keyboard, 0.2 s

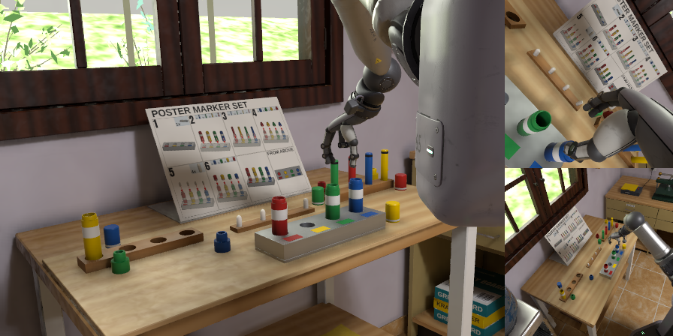R 177 207 1004, 2 100 0, -60 1 80, 50, tips 12 8 104, 20 70 105, 5 71 105, -8 34 55. Base. Camera 365, -1 21 98, 100 4 0

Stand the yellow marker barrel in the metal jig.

> a35 f1 s13 q2
